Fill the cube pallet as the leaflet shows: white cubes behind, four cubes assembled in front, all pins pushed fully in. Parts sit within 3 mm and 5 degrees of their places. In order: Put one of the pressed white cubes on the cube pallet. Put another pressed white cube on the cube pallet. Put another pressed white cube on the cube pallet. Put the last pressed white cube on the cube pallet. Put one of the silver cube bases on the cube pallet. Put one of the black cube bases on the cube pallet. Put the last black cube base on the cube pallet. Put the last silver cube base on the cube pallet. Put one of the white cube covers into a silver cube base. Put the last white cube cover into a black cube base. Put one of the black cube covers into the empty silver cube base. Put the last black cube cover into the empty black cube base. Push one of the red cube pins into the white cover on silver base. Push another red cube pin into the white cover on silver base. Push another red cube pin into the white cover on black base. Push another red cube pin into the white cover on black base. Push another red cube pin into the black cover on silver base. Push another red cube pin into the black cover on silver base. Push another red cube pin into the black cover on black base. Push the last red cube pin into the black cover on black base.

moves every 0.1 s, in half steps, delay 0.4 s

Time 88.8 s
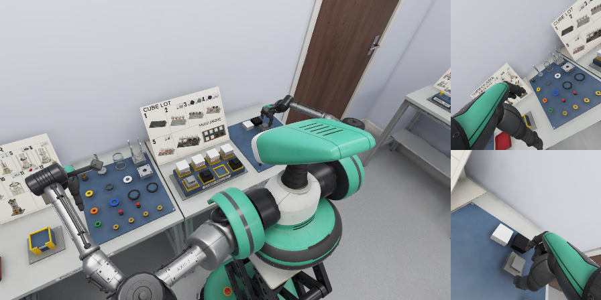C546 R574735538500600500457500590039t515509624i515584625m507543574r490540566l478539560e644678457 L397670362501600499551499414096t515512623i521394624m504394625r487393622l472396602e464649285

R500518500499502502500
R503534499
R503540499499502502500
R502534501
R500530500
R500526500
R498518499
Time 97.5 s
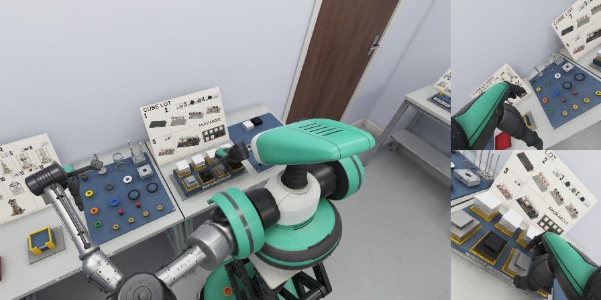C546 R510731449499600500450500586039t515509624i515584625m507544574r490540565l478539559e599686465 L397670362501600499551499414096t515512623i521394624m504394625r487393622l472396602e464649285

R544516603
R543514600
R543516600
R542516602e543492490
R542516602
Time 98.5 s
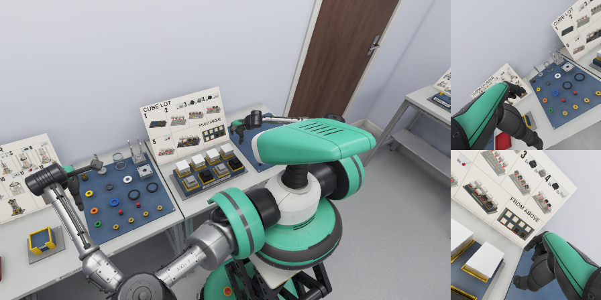C546 R528727492500600500449500586039t515509624i515584625m507544574r490540566l478539560e627679464 L397670362501600499551499414096t515512623i521394624m504394625r487393622l472396602e464649285

R540514601502500501500e490498504
R540514601e484498506
R538514596
R527524570
R515530541
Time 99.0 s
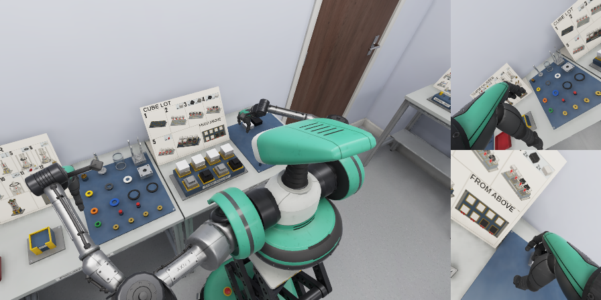C546 R541732522501600500449501586039t515509624i515584625m507544574r490540566l478539560e629679463 L397670362501600499551499414096t515512623i521394624m504394625r487393622l472396602e464649285

R506522516
R502508505
hold
hold
hold
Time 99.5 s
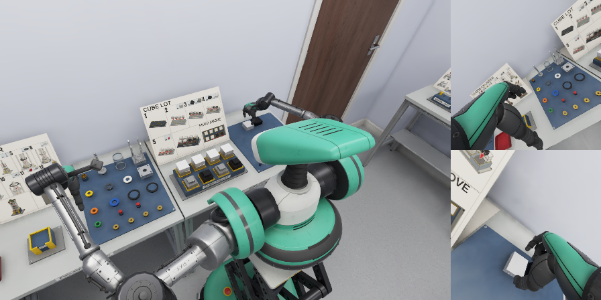C546 R550738542500600500449500586039t515509624i515584625m507544574r490540566l478539560e624681464 L397670362501600499551499414096t515512623i521394624m504394625r487393622l472396602e464649285

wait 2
R502518496
R502534496500502500500
R502542496
R500534500500502500500
R500522500
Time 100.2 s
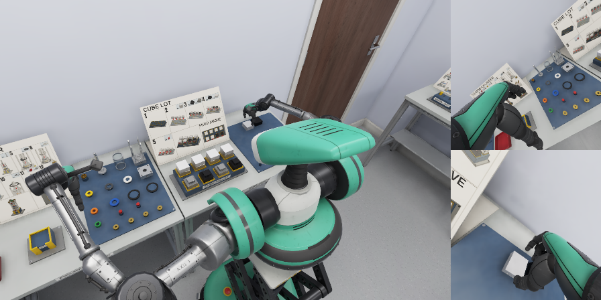C546 R550739543500600500449500586039t515509624i515584625m507544574r490540566l478539560e623681464 L397670362501600499551499414096t515512623i521394624m504394625r487393622l472396602e464649285

hold
hold
hold
hold
Rt500502500i500497500
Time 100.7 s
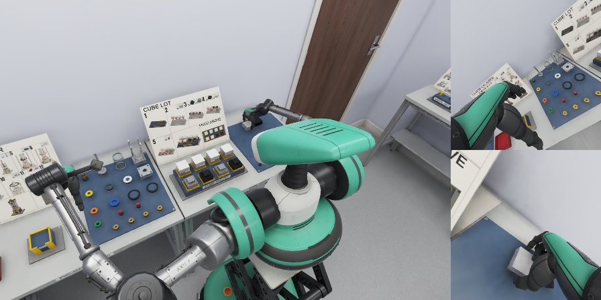C546 R550747543500600500450500587039t515509624i515584625m507544574r490540566l478539560e622685464 L397670362501600499551499414096t515512623i521394624m504394625r487393622l472396602e464649285

Rt500508500i500491500
Rt500503500i500496500
Rt500506500i500494500m500500499r500500499l501500499
Rt500513498i501487498m500500497r500500497l501500497
Rt501522496i502479496
Rm500500497r500500497
Rt502522496i503478495m500500497r500500497l501500497
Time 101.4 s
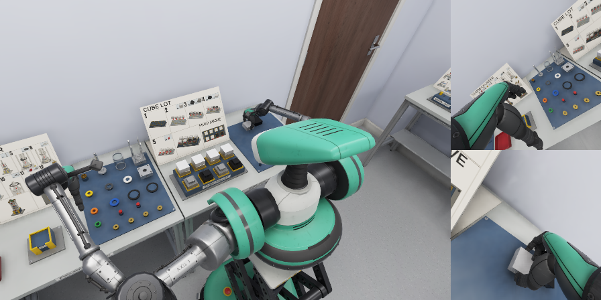C546 R550747543500600500450500587032t515514624i515578625m507544574r490540566l478539560e622685464 L397670362501600499551499414096t515512623i521394624m504394625r487393622l472396602e464649285

R500494500m500500497
R503468499m500500497r500500497
R501438498m500500497r500500497l500500498
R495412491e511464505
R487404479m500500497r499501498l500501498e512460503
R472420452
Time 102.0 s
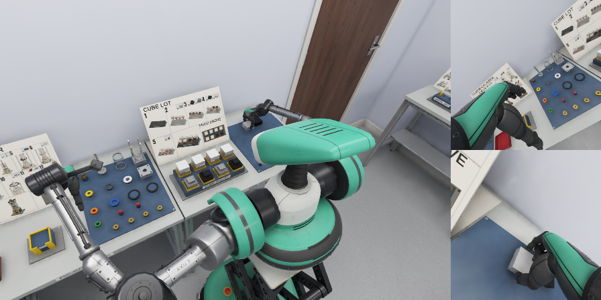C546 R550747543500600500450500587028t515517624i516576625m507544569r491540561l479539555e622684464 L397670362501600499551499414096t515512623i521394624m504394625r487393622l472396602e464649285

R455450425m500500497r499501498
R444474412m500501498r500501499l500501499
R441486408
R440494405
R440496405498498499500r500501499l500501499e480498507
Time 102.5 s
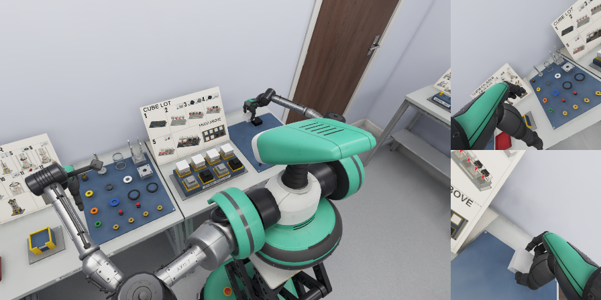C546 R547727538500600501450499587028t515517624i516576625m507544565r490540558l479540553e626677464 L397670362501600499551499414096t515512623i521394624m504394625r487393622l472396602e464649285

R440496406e473496508
R440494406e466500508
R440492406r499502499e458502506
R442494406e452502506
R442496406e446502506
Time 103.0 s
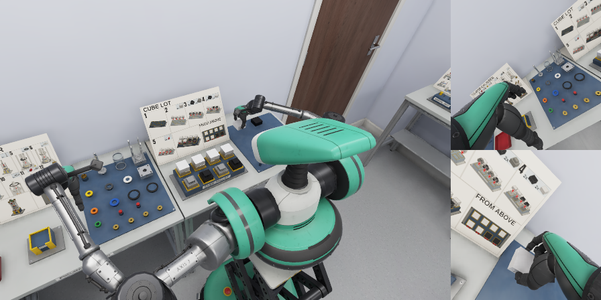C546 R531723514500600501450499586029t515517624i516576625m507545563r490541557l478541551e624677465 L397670362501600499551499414096t515512623i521394624m504394625r487393622l472396602e464649285

R440496406e439502505
R439494407500498500500
R439492407
R442494406
R442494406
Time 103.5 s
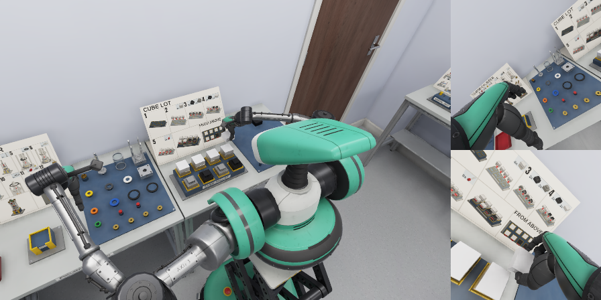C546 R517722492500600500450500586029t515517624i516576625m507545563r490543556l478542551e613677466 L397670362501600499551499414096t515512623i521394624m504394625r487393622l472396602e464649285

R442494406e416496482
R441494408e414494477
R442494406502500501500e413498470
R440496406e412500466
R441494408e414496457
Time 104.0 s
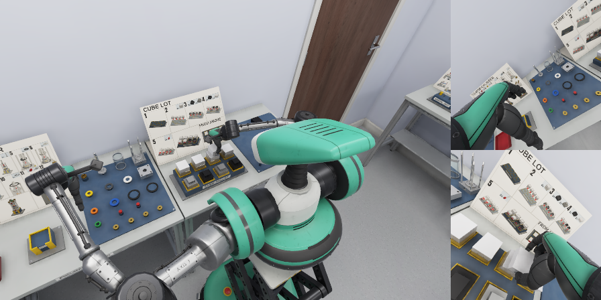C546 R499721465500600500449500586029t515517624i516576625m507545563r490543556l478542551e594678465 L397670362501600499551499414096t515512623i521394624m504394625r487393622l472396602e464649285

R443496413500498500500t503522495e422496454
R454504429e439498459
R470520448e456496471
R483530473e476490484
R493534491e492496494
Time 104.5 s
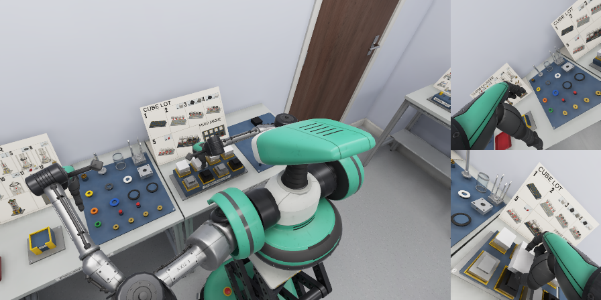C546 R483720440500600500449500586029t515517624i516576625m507545563r490543556l478542551e571678457 L397670362501600499551499414096t515512623i521394624m504394625r487393622l472396602e464649285

R500522500
R503510499
hold
hold
hold
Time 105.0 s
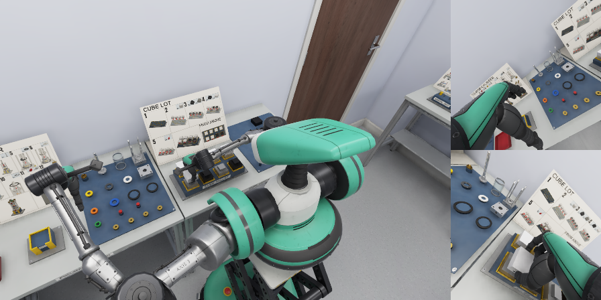C546 R475725428500600500448500586028t517517624i516576625m507545563r490543556l478542551e561676450 L397670362501600499551499414096t515512623i521394624m504394625r487393622l472396602e464649285

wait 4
R497500501503500499500
R497502501503502497500
R497506501502502496500
R498510499
R500514500
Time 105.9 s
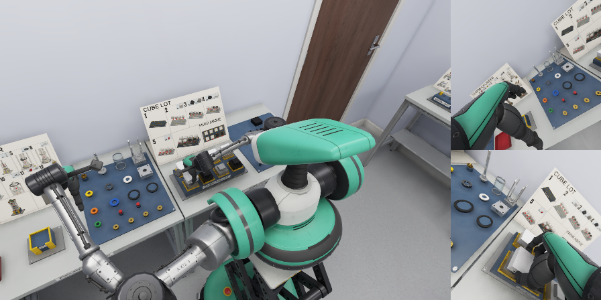C546 R475726428500600500448500586028t517517624i516576625m507545563r490543556l478542551e561677450 L397670362501600499551499414096t515512623i521394624m504394625r487393622l472396602e464649285

R500514500
R500516500
R500514500
R500508500t501521496
R500502500
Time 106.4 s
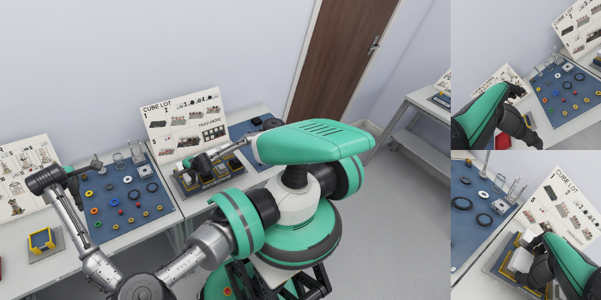C546 R474729428502600501449500586028t517517624i516576625m507545563r490543556l478542551e560677449 L397670362501600499551499414096t515512623i521394624m504394625r487393622l472396602e464649285

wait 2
Rt500511498i501489498
Rt500501500i500499500
Rt500499500i500501500
Rt500498500i500501500
Rt500498500i500502500
Rt500498500i500502500
Rt500495500i500506500m500499504r500498504l500499503
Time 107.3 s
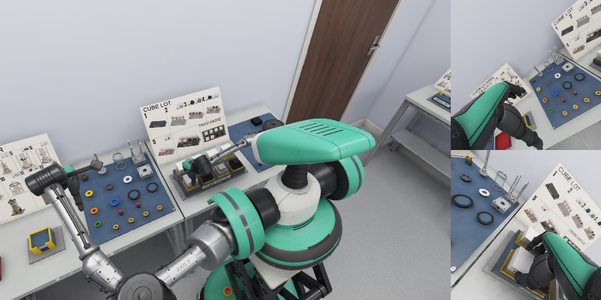C546 R474731428502600501449500586031t516515624i516578625m507545563r490543556l478542551e560679449 L397670362501600499551499414096t515512623i521394624m504394625r487393622l472396602e464649285

Rt499496500i500505500m500499506r500499504
Rm500500506r500498507l501498506
Rm500500506r500500504l500499503
Rm500500505r500500504l500500503
Rm500499504r500500502l500500502
R502482501r500500502
R502454501r500500502
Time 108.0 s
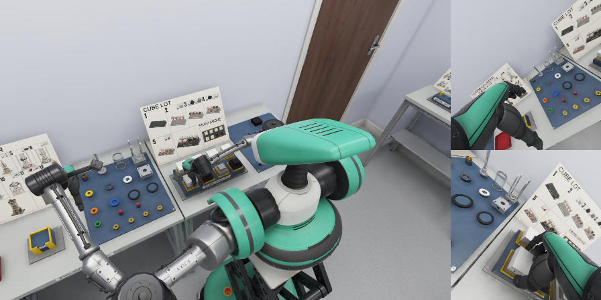C546 R474731428502600501449500586039t516510624i516584625m507544568r490542560l478541554e560679449 L397670362501600499551499414096t515512623i521394624m504394625r487393622l472396602e464649285

R518442514500496500500l501500501
R544450534501490498500r500499501e550472540
R568470555500484500500m500500501e580480557
R583490565498482499500r500499501l500499501e603494560
R588506569498480499500e617506553
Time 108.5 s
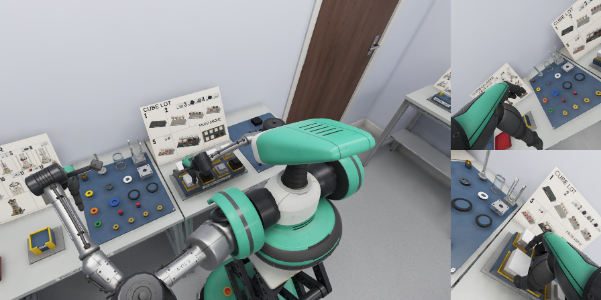C546 R475725429502600501449500586039t515510624i516584625m507543574r490541565l478540558e560677449 L397670362501600499551499414096t515512623i521394624m504394625r487393622l472396602e464649285

R586508569498480499500e621502542
R587510567498480499500e624500530
R587510567499480497500e626500520
R586508569498480499500e627498507
R586508569498480499500e627498497
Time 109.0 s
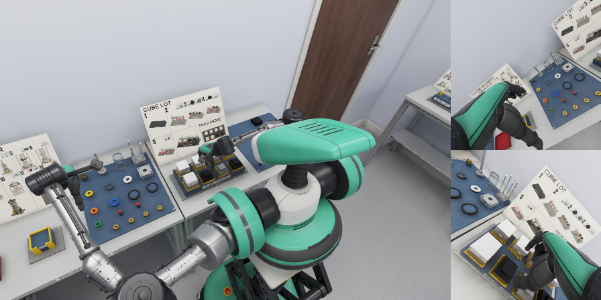C546 R494721444501600502436499577039t515510624i516584625m507543574r490540566l478539559e582674462 L397670362501600499551499414096t515512623i521394624m504394625r487393622l472396602e464649285

R586508569498480499500e621494485
R586508569498480499500
R584508568500480500500
R584508568500480500500
R586508569498480499500
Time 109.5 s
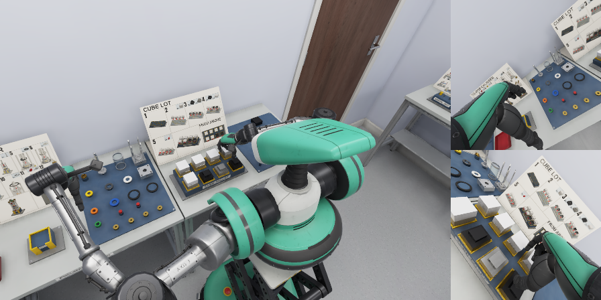C546 R515723460501600502424500565039t515510624i516584625m507543574r490540566l478539560e615674467 L397670362501600499551499414096t515512623i521394624m504394625r487393622l472396602e464649285

R585508570498480499500
R586508570499480502500
R586508570499480502500
R585508570498480499500
R586508570498480499500
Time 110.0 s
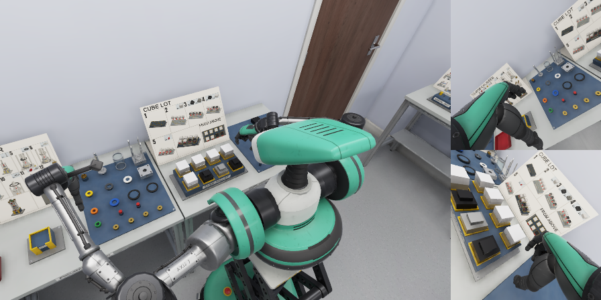C546 R540725480501600501413500549039t515510624i516584625m507543574r490540566l478539560e643672458 L397670362501600499551499414096t515512623i521394624m504394625r487393622l472396602e464649285

R586508570500480500500
R586510569500480500500
R586508570500478500500
R586510570500478500500
R586508570500480500500e488496512
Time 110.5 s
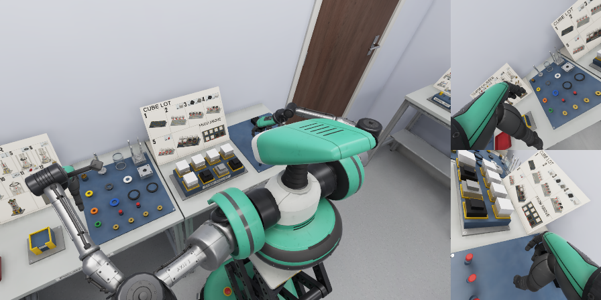C546 R563727498500600501405500532039t515510624i516584625m507543574r490540566l478539560e656671449 L397670362501600499551499414096t515512623i521394624m504394625r487393622l472396602e464649285

R586510570501480498500
R580510568501480498500
R573520559500482500500
R553528544500486500500
R529540525
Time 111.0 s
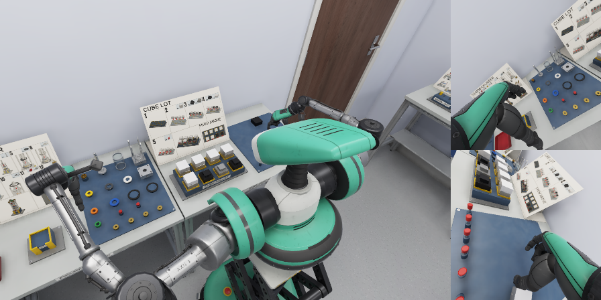C546 R586730517499600500401499514039t515510624i516584625m507543574r490540566l478539560e657671448 L397670362501600499551499414096t515512623i521394624m504394625r487393622l472396602e464649285

R511538509
R504520502
hold
hold
hold
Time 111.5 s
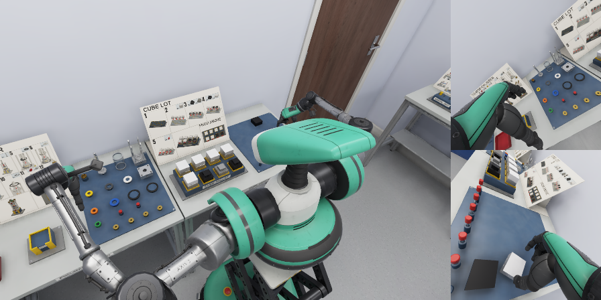C546 R600736527499600500400499503039t515510624i516584625m507543574r490540566l478539560e650674453 L397670362501600499551499414096t515512623i521394624m504394625r487393622l472396602e464649285

hold
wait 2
R502516496
R502534494503502499500
R502540494
R501532498500502500500
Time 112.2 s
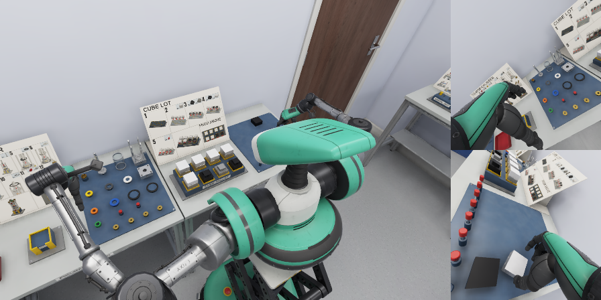C546 R601739528500600500400500503039t515510624i516584625m507543574r490540566l478539560e650675453 L397670362501600499551499414096t515512623i521394624m504394625r487393622l472396602e464649285

R500520500
R500508500
hold
hold
hold
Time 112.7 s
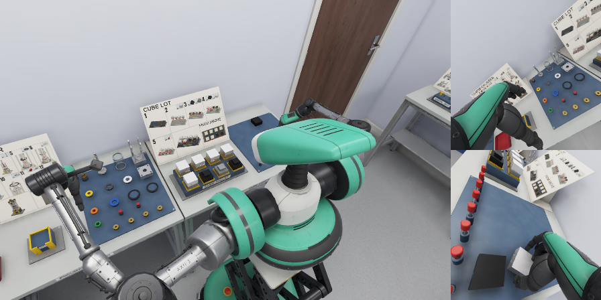C546 R601746527500600501400500504039t515510624i516584625m507543574r490540566l478539560e650677453 L397670362501600499551499414096t515512623i521394624m504394625r487393622l472396602e464649285

Rt500505500i500494500
Rt500511500i500489500
Rt500504500i500496500m500500499
Rt500510499i500491499m500500497r500500498l501500498
Rt501517497i501484497r500500497
Rt501521496i502479496m500500497l501501497
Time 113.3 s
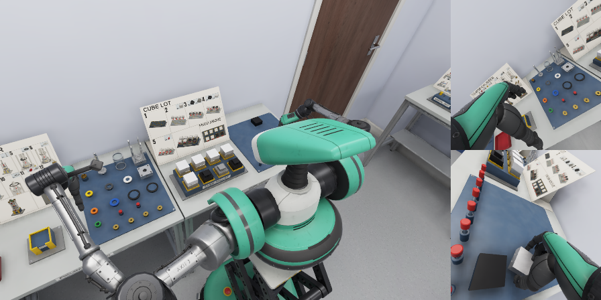C546 R601747527500600501400500504035t515512624i516581625m507543574r490540566l478539560e649677453 L397670362501600499551499414096t515512623i521394624m504394625r487393622l472396602e464649285

Rm500500497r500500497
R500498500t502522496i503477495m500500497r500500497l501500497
R498482499i502478495m500500497l500500498
R495454496m500500497r500500497l500500498
R478442480500496500500m500500497l500500498
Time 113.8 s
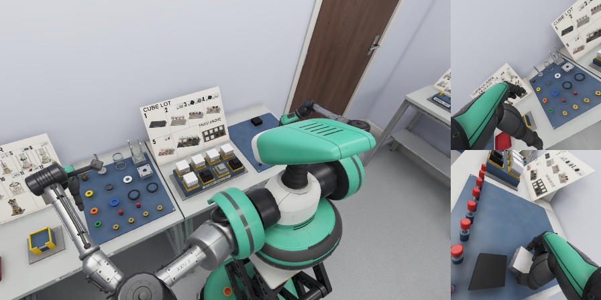C546 R601747527500600501400500504028t515517624i515577625m507543571r490540564l479540557e649677453 L397670362501600499551499414096t515512623i521394624m504394625r487393622l472396602e464649285

R448450454500490500500
R426466434500488500500t501522495m500500497r500501497l500501498
R415472428500488500500e512486492
R415476428500486500500e506486496
R415478428500486500500m500501499r500501499l500501499
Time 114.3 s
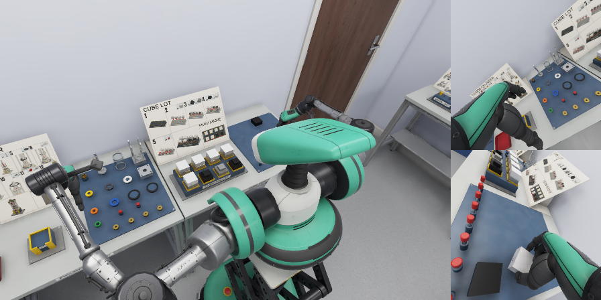C546 R598738524500600501400500502028t515517624i515576625m507543566r490540560l479540554e652675452 L397670362501600499551499414096t515512623i521394624m504394625r487393622l472396602e464649285

R415480428497486501500
R415478428497486501500
R415478428499488502500m500501499r500501499
R415478428500488500500
R416478426500486500500
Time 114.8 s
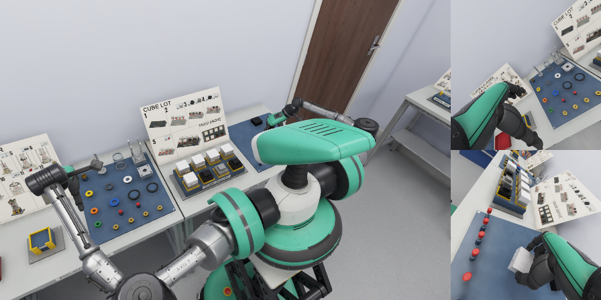C546 R577732508500600502400501491028t515517624i515576625m507544564r490541557l478541552e654672450 L397670362501600499551499414096t515512623i521394624m504394625r487393622l472396602e464649285

R417478429500486500500e464498524
R417478429500486500500e456494527
R417478429499488502500e449494529
R417480429499488502500e445496529
R414478430500486500500
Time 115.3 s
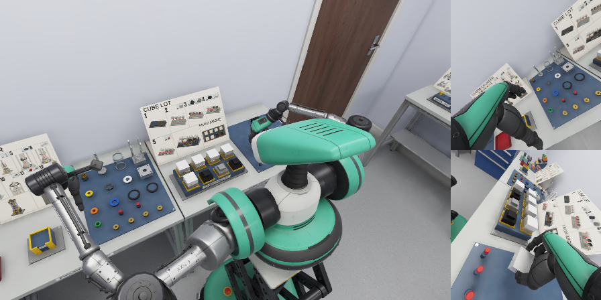C546 R552726487500600501402500478028t515517624i515576625m507545562r490542556l478541551e648673455 L397670362501600499551499414096t515512623i521394624m504394625r487393622l472396602e464649285

R414478430500486500500
R415478428500488500500
R417478429499488502500e420490521
R417478429501486503500e415488517
R417480429500486500500e413490511
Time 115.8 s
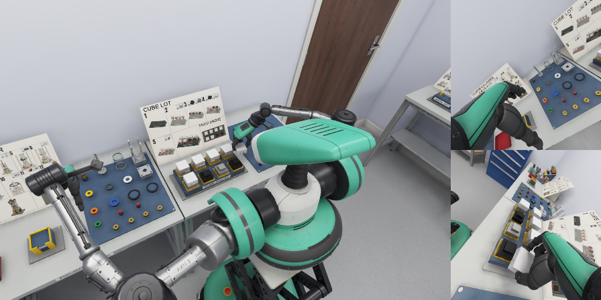C546 R529721468500600501406500466028t515517624i515576625m507545562r490542556l478541551e634671462 L397670362501600499551499414096t515512623i521394624m504394625r487393622l472396602e464649285

R416480430500488500500e409490505
R423486435499488502500e416492499
R434500444501490503500
R452516460501492503500
R471530475
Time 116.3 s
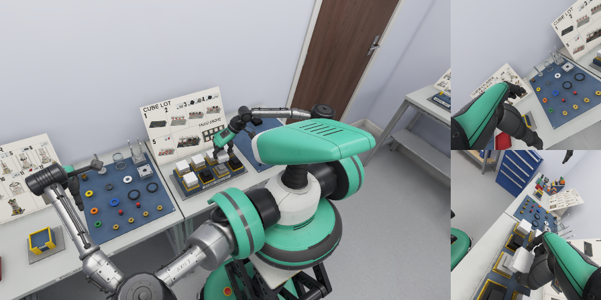C546 R507715449500600500411500455028t515517624i515576625m507545562r490542556l478541551e612670467 L397670362501600499551499414096t515512623i521394624m504394625r487393622l472396602e464649285

R488538488500498500500
R495542496
R500532500
R500516500499500502500
Rt500522495r500501499
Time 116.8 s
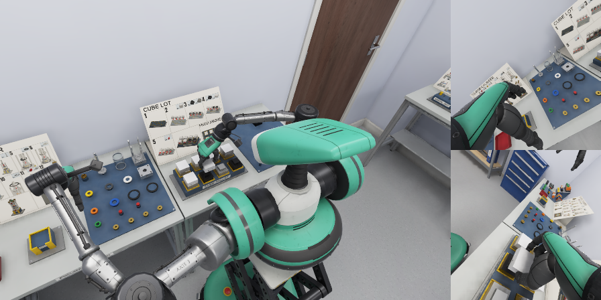C546 R493718439500600500414500449028t515517624i515576625m507545562r490542556l478541551e595670466 L397670362501600499551499414096t515512623i521394624m504394625r487393622l472396602e464649285

hold
hold
hold
R502500501
hold
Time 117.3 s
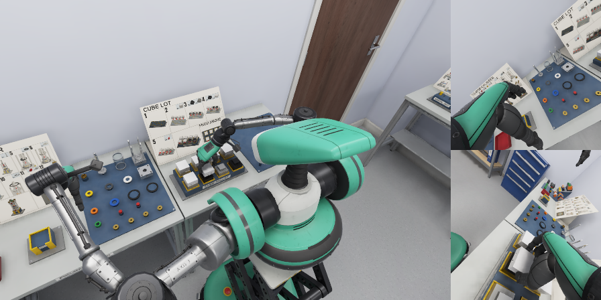C546 R492725438499600500414500449028t515517624i515576625m507545562r490542556l478541551e594674466 L397670362501600499551499414096t515512623i521394624m504394625r487393622l472396602e464649285

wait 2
R498500499500502500500
R496502498500504500500
R496504498499504502500
R498506499
R500512500
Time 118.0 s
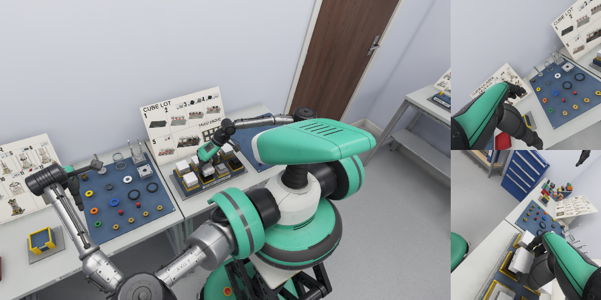C546 R493725438499600500414499449028t514517624i515576625m507545562r490543556l478541551e594674466 L397670362501600499551499414096t515512623i521394624m504394625r487393622l472396602e464649285

R500514500
R500516500
R500516500
R501516498e500500500
R501514498
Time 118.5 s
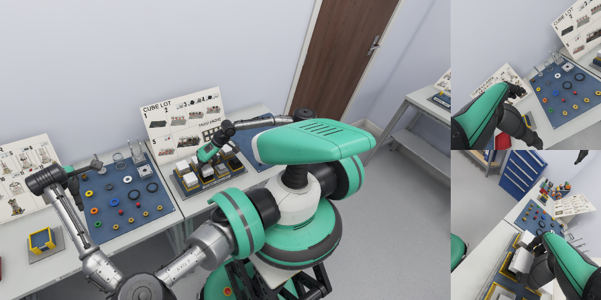C546 R492726438499600500413499451028t514517624i515576625m507545562r490543556l478541551e594674466 L397670362501600499551499414096t515512623i521394624m504394625r487393622l472396602e464649285

R500508500
hold
hold
Rt501511499i501489499
Rt500499500i500499500
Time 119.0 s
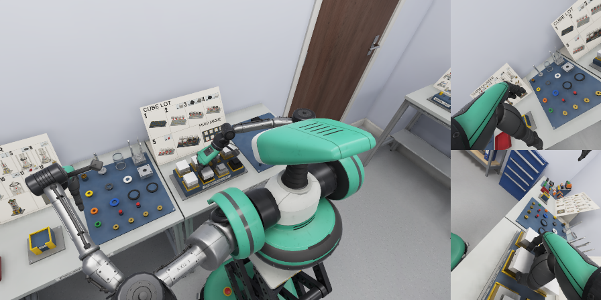C546 R492731438499600500413499451028t514517624i515576625m507545562r490543556l478541551e594676466 L397670362501600499551499414096t515512623i521394624m504394625r487393622l472396602e464649285

Ri500501500
Rt500499500i500501500
Rt500498500i500502500
Rt500498500i500502500
Rt500494500i500506500m500499504r500498504l500499501
Rt501495500m500498507r500499503l501498505
Ri500503500m500498508r500498507l500499504
Rt501499500m500499507r500500504l500499503
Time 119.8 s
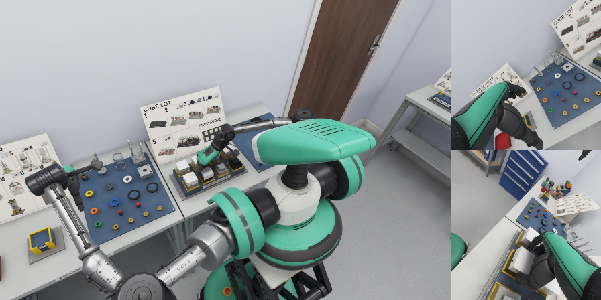C546 R492731438499600500413499451033t514514624i514579625m507545562r490543556l478541551e594676466 L397670362501600499551499414096t515512623i521394624m504394625r487393622l472396602e464649285

Rm500500505r500499503l500500502
Rr500500502
R500484500l501500502
R500458500r500500502
R507434509500506500500r500500502l500500502
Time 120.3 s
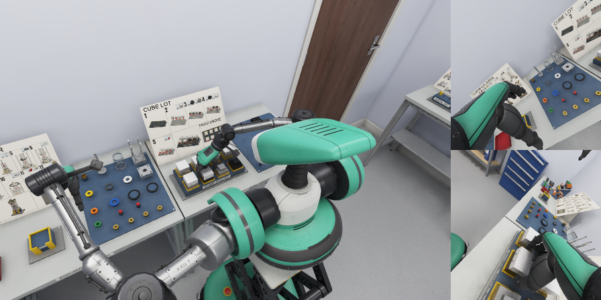C546 R492731438499600500413499451039t515509624i514584625m507543572r490541562l478540556e594676466 L397670362501600499551499414096t515512623i521394624m504394625r487393622l472396602e464649285

R519424527500512500500l500500502
R532442552500520500500r500500502
R545478573500528500500e562480506
R553506587500532500500e570490503
R555516590498534499500
